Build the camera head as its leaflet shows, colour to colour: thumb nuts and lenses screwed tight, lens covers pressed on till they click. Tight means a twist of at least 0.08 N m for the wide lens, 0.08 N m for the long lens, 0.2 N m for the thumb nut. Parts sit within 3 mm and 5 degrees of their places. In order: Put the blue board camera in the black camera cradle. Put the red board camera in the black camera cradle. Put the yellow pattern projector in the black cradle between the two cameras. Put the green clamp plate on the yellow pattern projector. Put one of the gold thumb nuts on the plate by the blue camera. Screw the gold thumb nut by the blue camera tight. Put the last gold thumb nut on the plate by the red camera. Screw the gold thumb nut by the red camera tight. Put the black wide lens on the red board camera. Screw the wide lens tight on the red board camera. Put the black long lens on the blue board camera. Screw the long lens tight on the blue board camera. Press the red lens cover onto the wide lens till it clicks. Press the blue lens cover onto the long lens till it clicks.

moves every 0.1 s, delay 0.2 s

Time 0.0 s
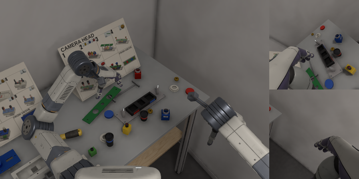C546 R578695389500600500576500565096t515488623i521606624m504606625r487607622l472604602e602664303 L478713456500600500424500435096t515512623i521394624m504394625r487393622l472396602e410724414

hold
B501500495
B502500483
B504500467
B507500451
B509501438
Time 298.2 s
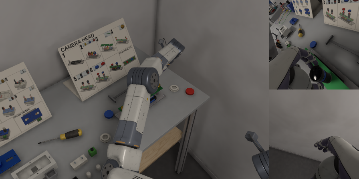C546 R613708350500600500596500530096t515488623i521606624m504606625r487607622l472604602e601676262 L524743498499600500591501542043t515482624i524424625m506424625r490460566l478461560e513680436

hold
L500500500t500495500i500505500m500505500
L499499500500502499500
L499499500500504499500t500495500i500505500m500505500
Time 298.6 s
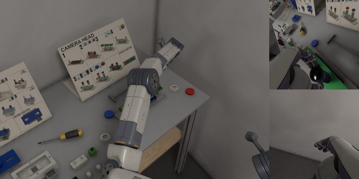C546 R613707350500600500596500530096t515488623i521606624m504606625r487607622l472604602e601676261 L524743498500600500591500542043t515482624i524424625m506424625r490460566l478461560e513680436

L499499500500505500500t500501500i499505500m500505500
L500499500500508500500t500499500i499501500m500501500
L500500500500512500500t500493499i499502499m500502499r500500499
L500500500500519500500t500488498i500503499m500503499r500500497l501499498
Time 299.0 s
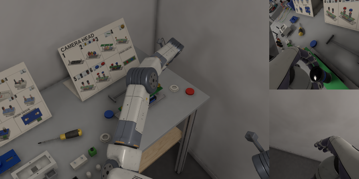C546 R613707350500600500596500530096t515488623i521606624m504606625r487607622l472604602e601676261 L524743498500600500593500537035t515480625i524430626m506430626r490460566l478461560e511678435

L500500500500527500500t500486497i500506499m500505498
L500499500500539500500m500505498r500500497l501499497e481471486
L500499500500549500500t500487497i499507499m500507498r500500497
L500499499500556500500r500500497l500500498
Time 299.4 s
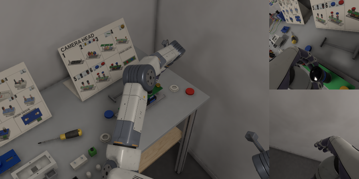C546 R613707350500600500596500530096t515488623i521606624m504606625r487607622l472604602e601676261 L524743498501600500600499508033t515478624i524430625m506429625r490460564l479460558e506670432

L500499499500556500500r500500497l500500498
L499500500500556500500r500500497l500500498e453481485
L499500500500556500500
L500499499500557500500m500506498r500499498l500499498
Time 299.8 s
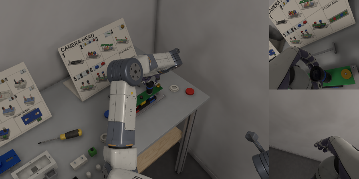C546 R613707350500600500596500530096t515488623i521606624m504606625r487607622l472604602e601676261 L524743498500600499578500437033t515478624i524430626m506430625r490460560l479460555e489660426

L500500499500555499500e445505490
L499500499500553499500
L499499499500550500500r500499498l500499498
L500500500500548500500
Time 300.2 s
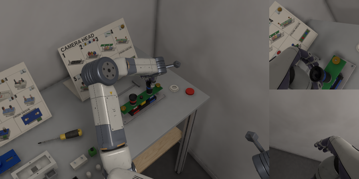C546 R613707350500600500596500530096t515488623i521606624m504606625r487607622l472604602e601676261 L524743498500600499512499401033t515478624i524430626m506430625r490459558l478459553e468661422

L500500500500544499500
L499499500500542499500t501488498r499498499
L499500500500542500500
L500500500500543500500
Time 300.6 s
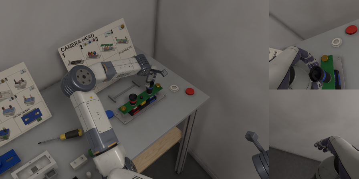C546 R613707350500600500596500530096t515488623i521606624m504606625r487607622l472604602e601676261 L524743498500600500449500414033t515477624i524429626m506429625r490458556l478458551e451676424

L500500500500545500500
L500500500500550500500
L500500500500553501500
L500500500500555501500
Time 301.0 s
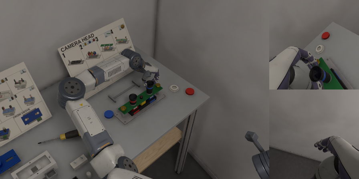C546 R613707350500600500596500530096t515488623i521606624m504606625r487607622l472604602e601676261 L524743498500600500409500458033t515477624i524430626m506429625r490457556l478458551e448695430

L500500500500548500500
L500500500500530500500
hold
hold
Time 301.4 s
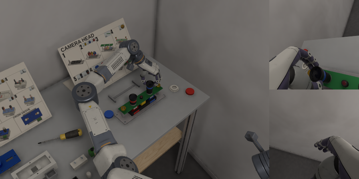C546 R613707350500600500596500530096t515488623i521606624m504606625r487607622l472604602e601676261 L524743498501600500403501525033t515478625i524430626m506430625r490457556l478458551e461707439

hold
L499500500500497500500t500489498i500505499m500505499
L500500500500494500500t500495499i500502499m500502499
L499500500500487500500t500501500i500499500m500499500
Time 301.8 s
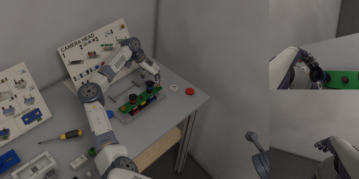C546 R613707350500600500596500530096t515488623i521606624m504606625r487607622l472604602e601676261 L524743498500600500404500529033t515478625i524430626m506430625r490457556l478458551e461707439

L500500500500478500500t501503500i499497500m500498500
L499500500500463500500t501504500i499495500m500495500
L499500500500451500500t501504500i500495500m500495500r500502504l500501503e466466474
L499499499501448500500t500502500m500497500
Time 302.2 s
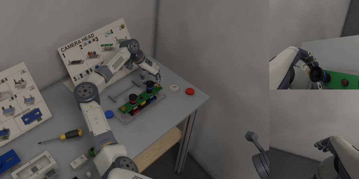C546 R613707350500600500596500530096t515488623i521606624m504606625r487607622l472604602e601676261 L524743498500600500400500506038t515480625i524428626m507428625r490457556l478458551e453702435

L500499499501451500500i500499500r500502507l501502506
L501499500501455500500t500499500l501501503e502452482
L501500501500457499500r500500504l500500503
L501500500500458499500r500500502l500500502
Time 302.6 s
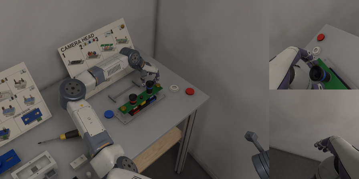C546 R613707350500600500596500530096t515488623i521606624m504606625r487607622l472604602e601676262 L524743498499600500419499441044t515483625i524424626m507424625r490459561l478460556e447685426

L501500499500457499500r500500502
L501499500501457500500r500500502e545453491
L501500500501456500500l501500501
L501500500500451500500
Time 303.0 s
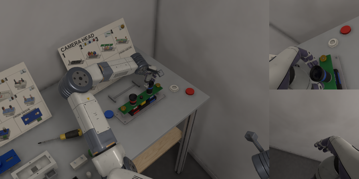C546 R613707350500600500596500530096t515488623i521606624m504606625r487607622l472604602e601676262 L524743498499600500465499406043t516482625i524424626m507424625r490460565l478460558e460665422

L501501501500445499500e547491509
L500500501500441500500l500501501
L499500501500441500500
L500500500500441500500
